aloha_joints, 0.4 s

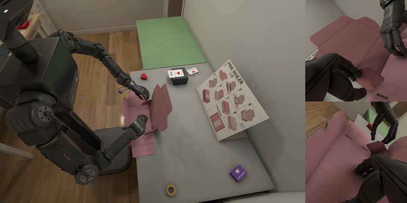R joints 12 28 -36 102 54 -65 -43, 401 -73 14, 1 1 -100, 24 97 1, 66, tips 13 -1 104, 17 77 105, 3 78 104, -11 79 102, -23 78 90. L joints 19 49 -63 113 -11 -26 58, 442 90 61, 35 -26 -90, -73 53 -44, 22, tips 12 -22 105, 18 -56 106, 3 -57 105, -11 -57 102, -23 -59 92. Torso joints 841. Base. Camera 443 -480 867, 6 56 -83, 99 -14 -3
[0.332, 0.855, -1.092, 1.976, -0.186, -0.456, 1.004, 0.27, 0.012, -0.022, 0.105, 0.018, -0.056, 0.106, 0.003, -0.057, 0.105, -0.011, -0.057, 0.102, -0.023, -0.059, 0.092, 0.204, 0.487, -0.630, 1.777, 0.946, -1.139, -0.758, 0.82, 0.013, -0.001, 0.104, 0.017, 0.077, 0.105, 0.003, 0.078, 0.104, -0.011, 0.079, 0.102, -0.023, 0.078, 0.090, 0.841, 0.000, 0.000, 0.000]

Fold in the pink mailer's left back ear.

[0.213, 0.623, -0.983, 1.912, -0.425, -0.620, 1.077, 0.28, 0.013, -0.022, 0.104, 0.018, -0.058, 0.106, 0.003, -0.058, 0.105, -0.011, -0.057, 0.102, -0.023, -0.060, 0.092, 0.200, 0.481, -0.638, 1.747, 0.942, -1.127, -0.775, 0.80, 0.012, 0.001, 0.105, 0.018, 0.077, 0.106, 0.003, 0.077, 0.105, -0.011, 0.080, 0.102, -0.023, 0.080, 0.090, 0.840, 0.000, 0.000, 0.000]
